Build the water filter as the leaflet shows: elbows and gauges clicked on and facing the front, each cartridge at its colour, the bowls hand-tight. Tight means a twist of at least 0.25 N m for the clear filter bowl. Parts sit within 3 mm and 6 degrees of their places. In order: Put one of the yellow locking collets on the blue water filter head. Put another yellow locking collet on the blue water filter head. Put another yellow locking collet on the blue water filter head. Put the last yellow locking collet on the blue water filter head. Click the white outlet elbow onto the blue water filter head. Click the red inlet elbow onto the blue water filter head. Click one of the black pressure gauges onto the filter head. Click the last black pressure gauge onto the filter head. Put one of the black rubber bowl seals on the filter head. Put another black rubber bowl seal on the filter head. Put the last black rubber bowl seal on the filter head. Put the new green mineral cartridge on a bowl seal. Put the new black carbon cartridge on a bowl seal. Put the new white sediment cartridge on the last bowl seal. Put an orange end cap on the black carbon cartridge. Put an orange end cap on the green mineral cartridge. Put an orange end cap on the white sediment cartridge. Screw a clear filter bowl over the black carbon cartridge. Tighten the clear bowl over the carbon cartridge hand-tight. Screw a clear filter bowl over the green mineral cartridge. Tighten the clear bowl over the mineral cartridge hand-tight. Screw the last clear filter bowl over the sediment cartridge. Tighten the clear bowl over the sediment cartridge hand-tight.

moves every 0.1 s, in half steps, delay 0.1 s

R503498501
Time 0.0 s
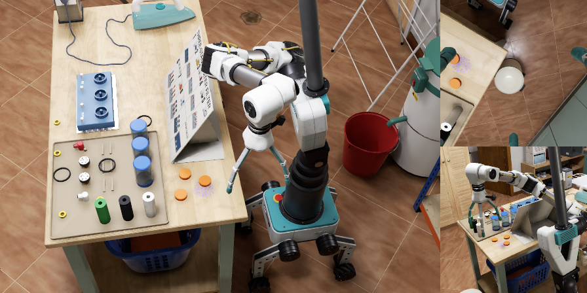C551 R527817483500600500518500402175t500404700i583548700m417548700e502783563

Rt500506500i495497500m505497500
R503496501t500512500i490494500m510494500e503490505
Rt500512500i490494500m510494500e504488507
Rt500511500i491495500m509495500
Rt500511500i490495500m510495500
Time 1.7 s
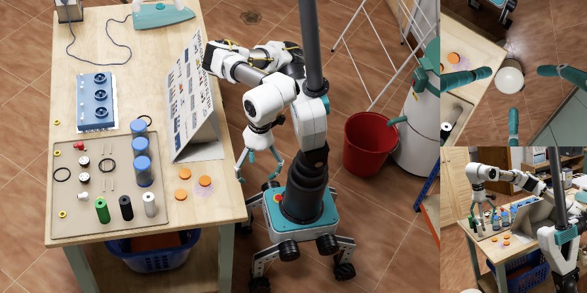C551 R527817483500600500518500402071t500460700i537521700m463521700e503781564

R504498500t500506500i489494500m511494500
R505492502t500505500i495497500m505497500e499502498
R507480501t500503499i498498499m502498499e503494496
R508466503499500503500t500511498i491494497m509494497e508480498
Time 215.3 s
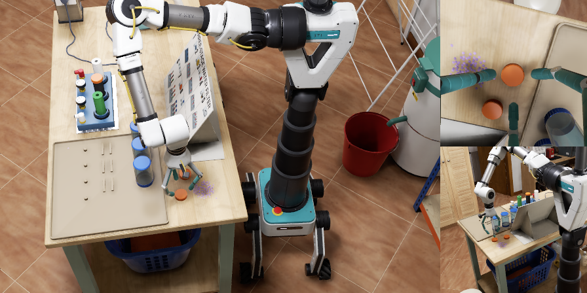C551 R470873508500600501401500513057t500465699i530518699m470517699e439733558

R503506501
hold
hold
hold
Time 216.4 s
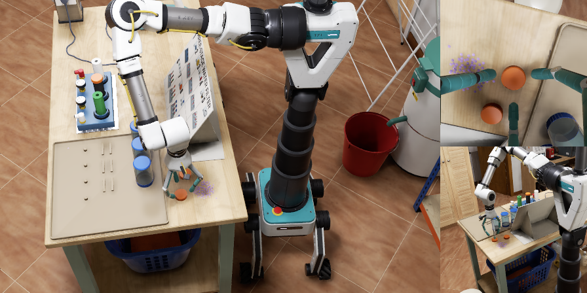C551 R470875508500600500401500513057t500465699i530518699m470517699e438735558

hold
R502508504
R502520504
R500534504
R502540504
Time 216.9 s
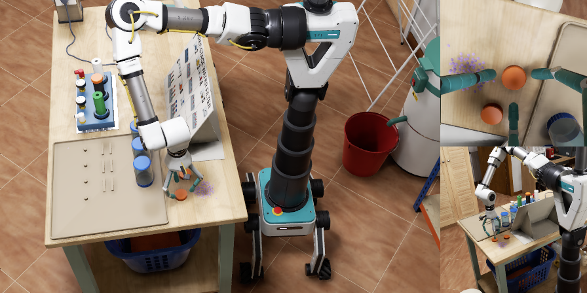C551 R470876508500600500401500513057t500465699i530518699m470517699e438736558

R501538502
R502532504
R503520501
R504512503
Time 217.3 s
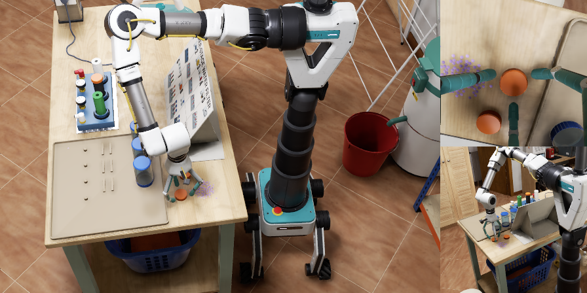C551 R469883509500600500401500513057t500465699i530518699m470517699e436743557

hold
hold
hold
Rt500504500i496498500m504498500
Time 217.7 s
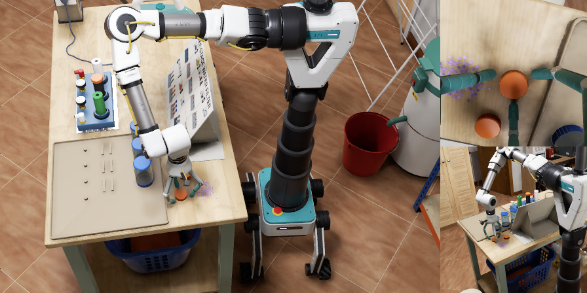C551 R469884509500600500401500513057t500465699i530518699m470517699e436745558

hold
Rt500504500
Rt500504500i496498500m504498500
Rt500504500i496498500m504498500
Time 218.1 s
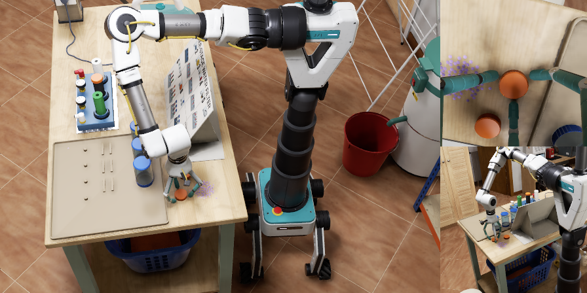C551 R469884509500600500401500513051t500469699i528516699m472516699e436745557

Rt500504500i496498500m504498500
Rt500504500i497498500m504498500
Rt500504500i497498500m504498500
Rt500504500i497498500m504498500
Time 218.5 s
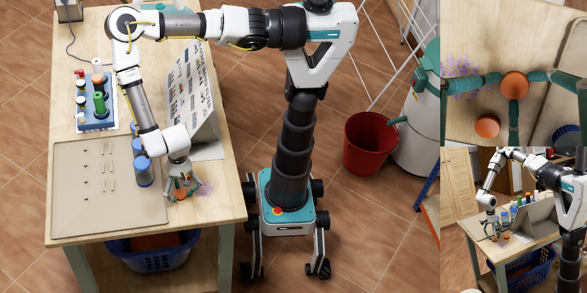C551 R469884509500600500401500513042t500474699i525515699m475514699e436745557

Rt500499500i501500500m504498500
Rt500501500i499499500m502499500
Rt500505498i493496498m507496498
Rt500510498i488493497m512493497
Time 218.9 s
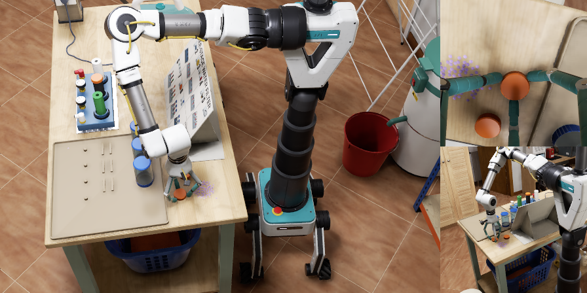C551 R469884509500600500401500513041t500475699i524514699m476514699e436745557

Rt500509498i488493497
R503496501m512493497
R503492501m511493497
R503484501
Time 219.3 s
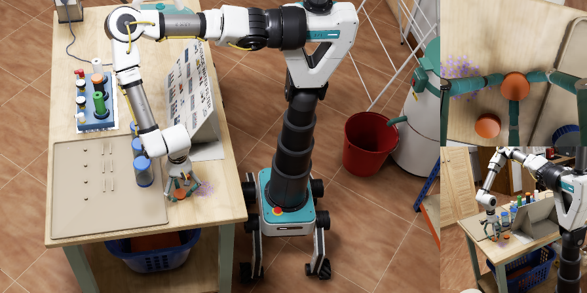C551 R469884509500600500401500513037t500477699i523513699m477513699e436745558

R504474503i488494497m511493497
R502458504
R500440504
R491416509500502500500
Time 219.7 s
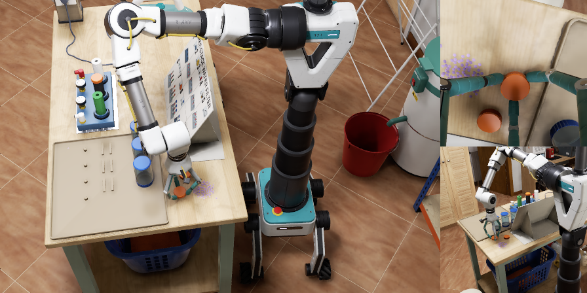C551 R469880509500600500401500513037t500477699i523514699m477513699e437741558

R476390519500506500500
R454376533500512500500
R429372549500518500500
R407382572500524500500
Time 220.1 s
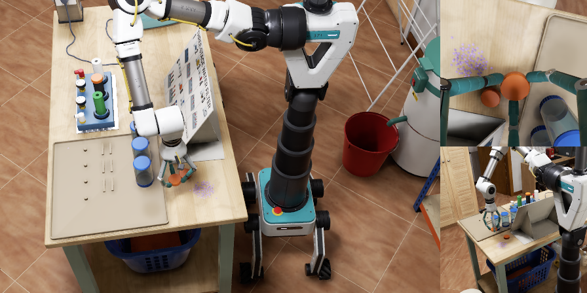C551 R465863512500600500401500516037t500477699i523514699m477513699e441725563

R394400590502528499500
R391420610502532499500
R394438626500534500500m512494497
R399454639500534500500
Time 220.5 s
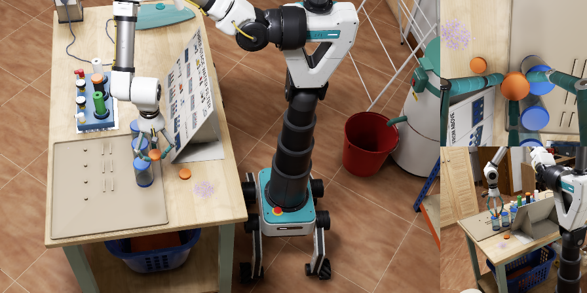C551 R448848526500600500405500531037t500477699i523514699m477513699e448710585

R403464646500534500500
R401474647503534501500
R395480644503536501500
R389486637503536501500
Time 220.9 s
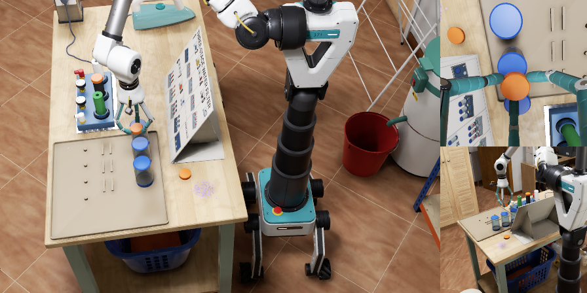C551 R431842548500600500413500549037t500477699i523514699m478514699e456706606

R384490636500536500500e515524571
R383494634501534502500e508532562
R382496632501534502500e500538552
R387500625501534502500
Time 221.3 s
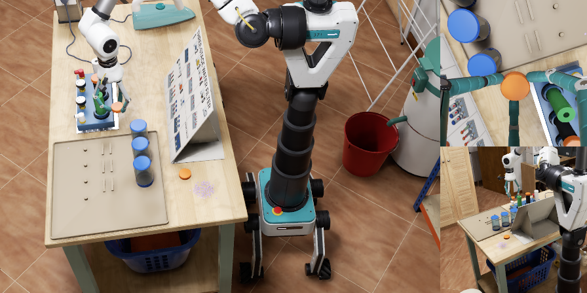C551 R413841570501600500424501565037t500477699i523514699m478514699e460709619

R396504616501532502500
R414512598501526502500
R436522572503518501500
R461526546503512501500
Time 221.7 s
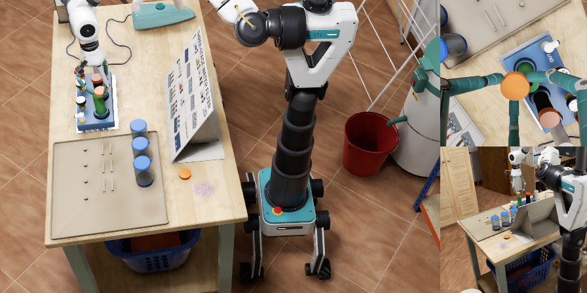C551 R396842588501600499436501577037t500477699i523514699m478514699e460715627

R480524522
R493516508
R501510502
R504506498
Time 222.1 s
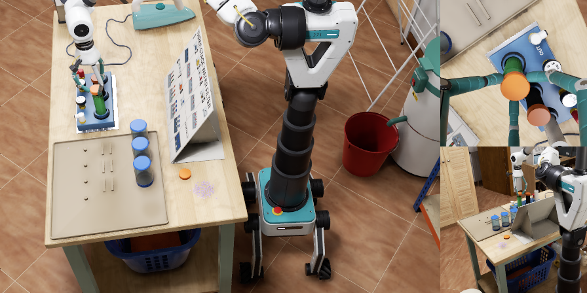C551 R392846593501600500439500579037t500477699i523514699m478514699e457719627

hold
hold
hold
hold
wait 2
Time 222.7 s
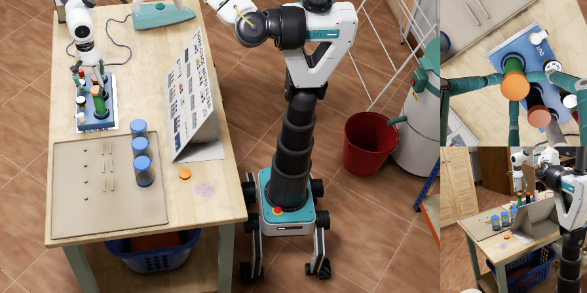C551 R392847593500600500439500579037t500477699i523514699m478514699e457720627

R502496495
hold
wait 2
R503498496
hold
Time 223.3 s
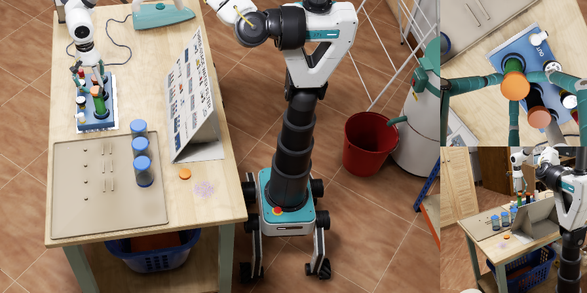C551 R392847592501600500439500579037t500477699i523514699m478514699e457720627

hold
R504500495498500501500
R506502495i488495497m512494497
R506508495
R504512495
R504514495
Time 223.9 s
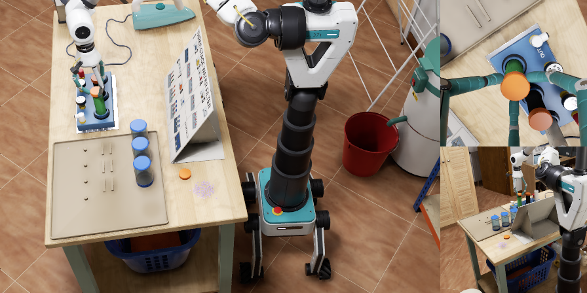C551 R392848592500600500439500579037t500477699i523514699m478514699e456720627

R504516498
R504516498
R504516498
R504514498
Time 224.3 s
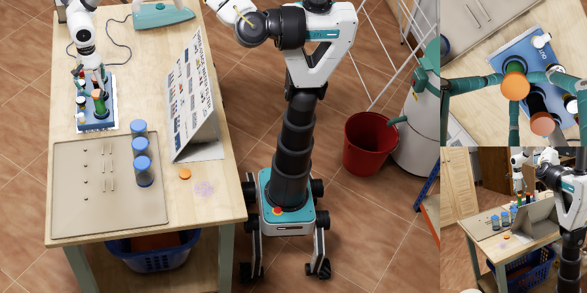C551 R392851591500600500439501579037t500478699i523514699m477514699e455721627

R504510498
hold
hold
hold
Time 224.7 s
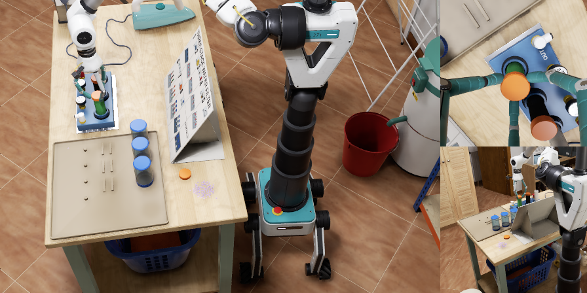C551 R392853591500600499439500579037t500478699i523514699m478514699e455722627

R502498499t500503499i494497498m506497498
Rt500499500i500500501m500500501
R502496499i501500500m499500500
Rt500499500i501501500m499501500
R504494498t500498500i502501500m498501500
R504492498t500497500i502502500m498502500
R504488498t500491500i506503500m494503500
R505482497t500491500
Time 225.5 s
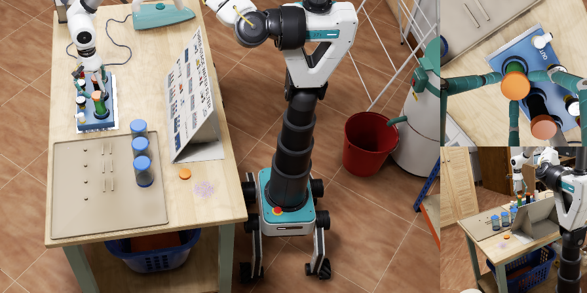C551 R392852592500600500439500579045t500473699i526516699m474516699e455722627

R514470488501494502500i503501500
R529462478501486502500i501500500
R555460458500474500500
R581466439500462500500
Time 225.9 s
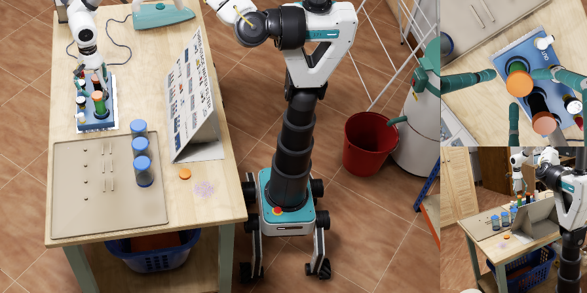C551 R395848590500600500435500576057t500465699i530518699m470518699e457720627

R603476421500450500500
R615484410500444500500
R621492404502440499500
R623498403502440499500
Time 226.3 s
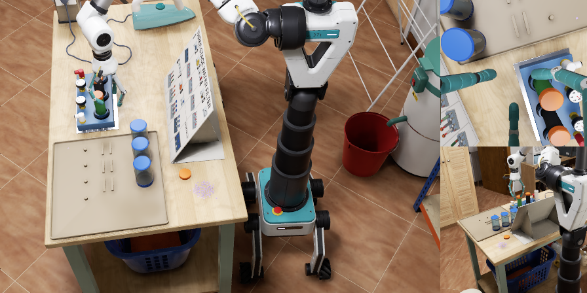C551 R410845578499600500418499557057t500465699i530518699m470518699e461713626

R621502400501440497500
R617506396499440498500
R609508389499440498500
R601512383499438498500
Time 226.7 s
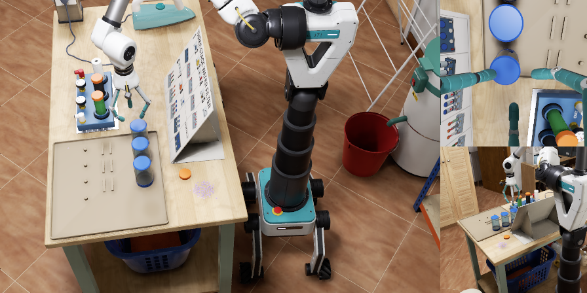C551 R429845561499600500404499526057t500465699i530518699m470518699e460709620

R596516377499438498500
R597522379499438498500
R605532386500440500500
R614542399500440500500
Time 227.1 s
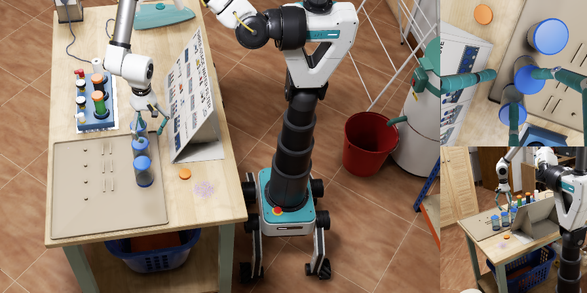C551 R444848542500600500400500492057t500465699i530518699m470518699e452711607

R626560422500442500500
R629574448499446498500
R613588474499456498500
R586594491497466499500
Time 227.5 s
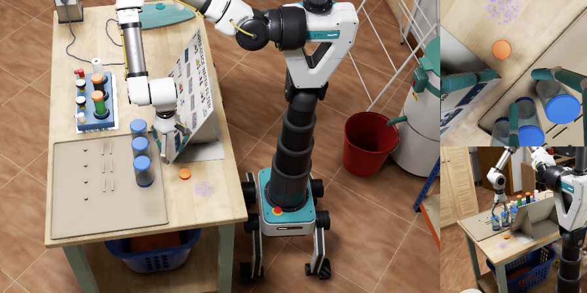C551 R463858530500600501408500461057t500465699i530518699m470518699e443720590

R556586500497478499500
R533572503
R517550502
R508532503
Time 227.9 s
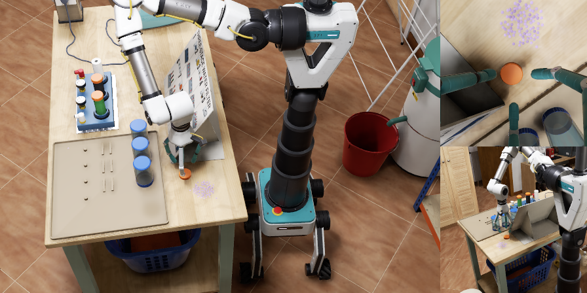C551 R472872529500600500413500450057t500465699i530518699m470518699e436734580

hold
hold
hold
hold
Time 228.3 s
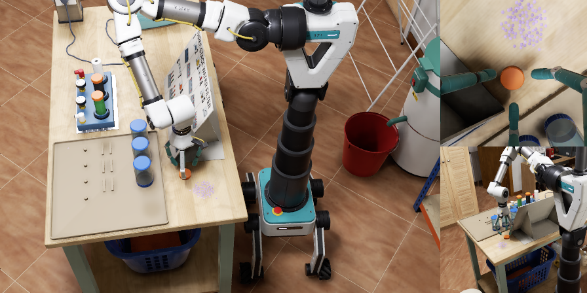C551 R472875529500600500413500450057t500465699i530518699m470518699e435738579

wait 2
R503498505
hold
R503498505
R503498505
hold
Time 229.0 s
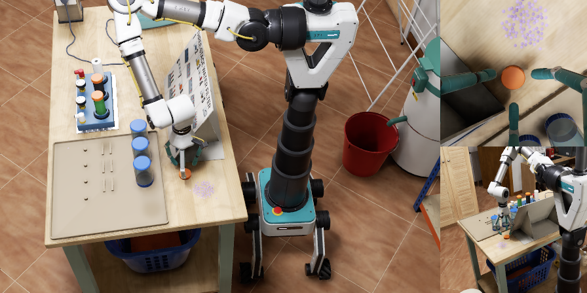C551 R472875530500600500413500450057t500465699i530518699m470518699e435738579

hold
hold
R504510503
R502522504
R502536504
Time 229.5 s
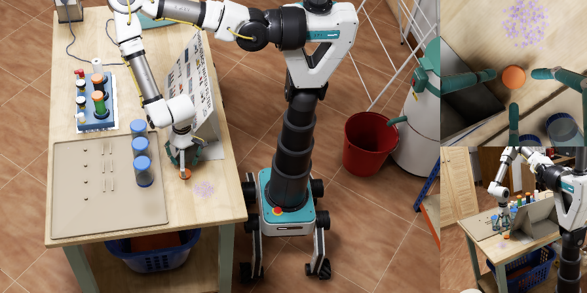C551 R472875530500600500413500450057t500465699i530518699m470518699e435738579

R501542502
R501538502
R503530501
R503520501
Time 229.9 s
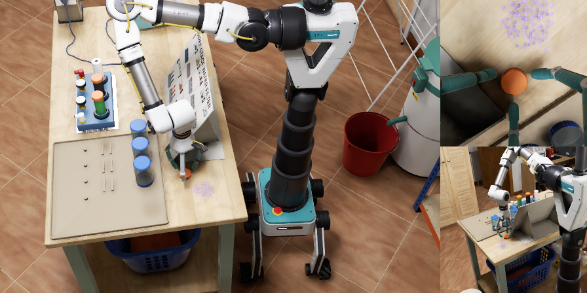C551 R472881530500600500413500450057t500465699i530518699m470518699e433743577

R503512501
hold
hold
R504500503
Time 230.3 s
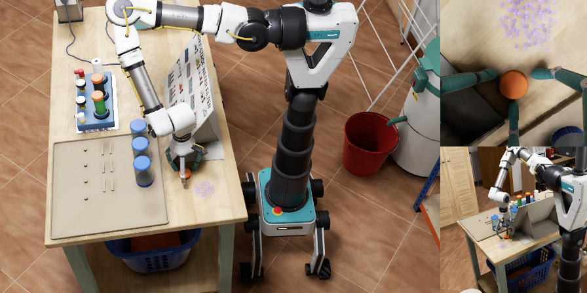C551 R472884530500600500413500450057t500465699i530518699m470518699e433746576

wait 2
Rt500504501i496498501m504498501
Ri496498500
Rt500504500
Rt500506500i495497500m505497500
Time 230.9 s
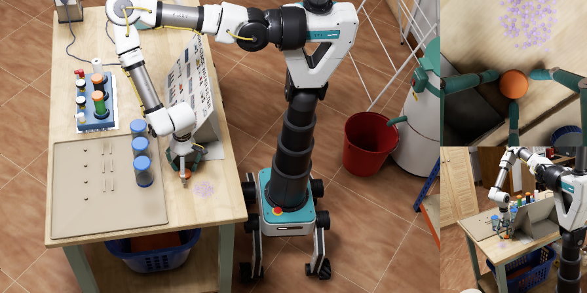C551 R472884530500600500413500450052t500469700i528516699m471517700e433746576

hold
Rt500505500i496497500m505497500
Rt500505500i496497500m505497500
Rt500505500i496497500m505497500
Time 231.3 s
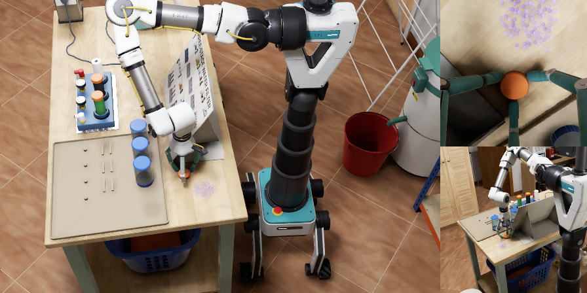C551 R472884530500600500413500450043t500475700i524514700m473516700e433746576

Rt500499500i501500500m505497500
Rt500502499i497498499m503498499
Rt500507498i492495498m508495498
Rt500512497i486492496m513492496
R505498502
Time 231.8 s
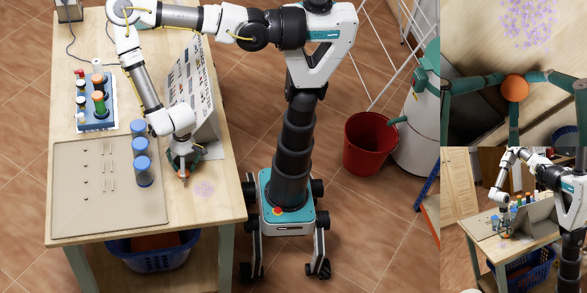C551 R472884530500600500413500450038t500478699i521512699m475515699e433746576

R505494502m513492496
R504484503t500509498m512493497
R503474501m513492497
R501458502
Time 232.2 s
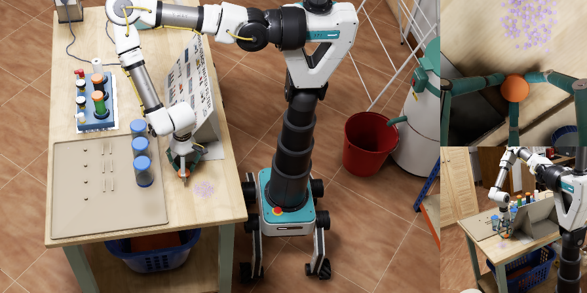C551 R472883530500600500413500450037t500479699i521512699m475515699e433745576

R498440501
R487416500500504500500
R467392502500510500500
R437380506500520500500
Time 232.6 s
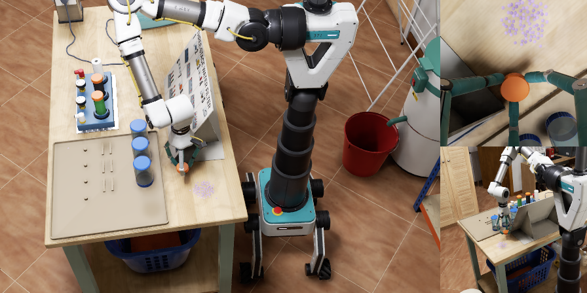C551 R471873530500600500413500451037t500478699i521512699m476515699e435737579

R409378516500528500500
R387388535500536500500
R375404559500542500500
R374422587500546500500
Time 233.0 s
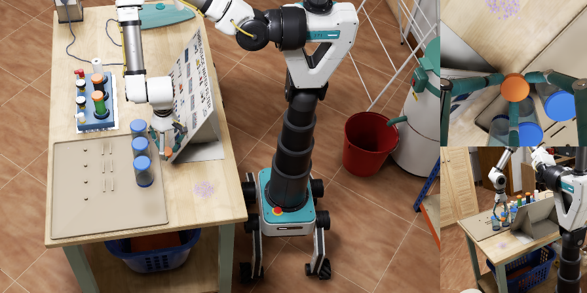C551 R456855533500600500406500465037t500478699i521512699m476515699e444718590

R377438610500548500500t500509497m513493496
R383450625500548500500
R387460634500550500500
R391470637500550500500
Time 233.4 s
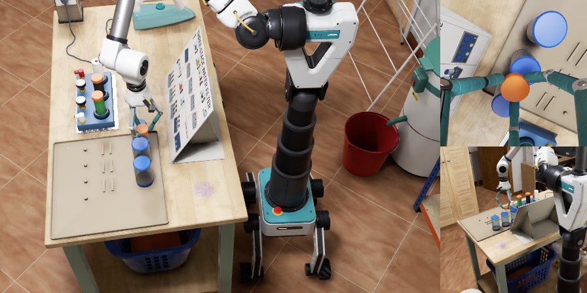C551 R436845550500600500400500490036t500479699i521512699m476515699e455710609

R392476638500550500500i487494496m512493497
R393482640500550500500
R394486642503550501500
R396488645503552501500
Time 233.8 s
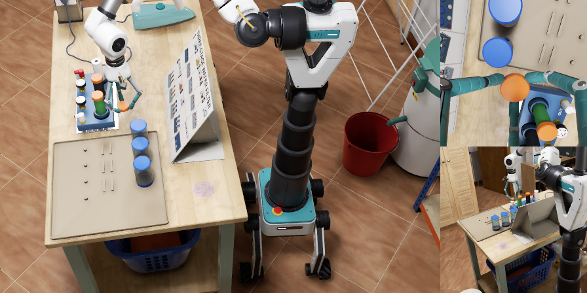C551 R418841572501600499402501518037t500479699i521513699m476515699e462710625

R401490647503552501500
R407492650501552502500e504530538
R414492654501550502500e500530530
R420494657501550502500e496534527
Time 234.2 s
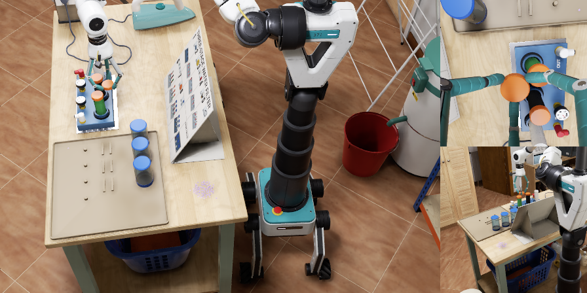C551 R402840596501600500411501546037t500479699i521513699m476515699e465714633

R426498659501550502500e492542527
R434504654501548502500
R445510644503544501500
R460518621503538501500
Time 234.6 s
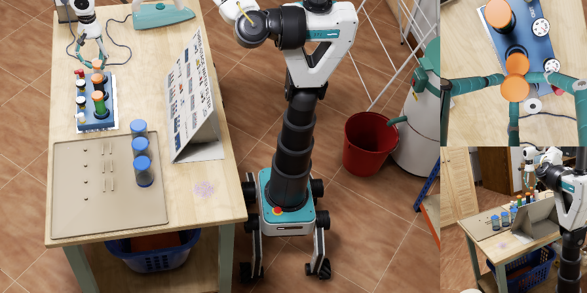C551 R390841621501600499427501568037t500479699i521513699m475515699e466719639

R472524589503528501500
R485526558501518502500
R493524529
R499518512501504502500
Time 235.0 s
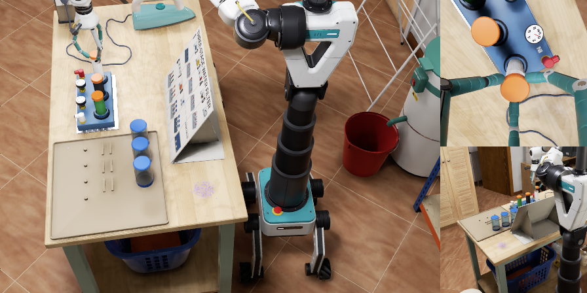C551 R385845636501600499438501578037t500479699i521513699m475515699e464726642

R501512502
hold
hold
Rt500508498i487493496m513494497
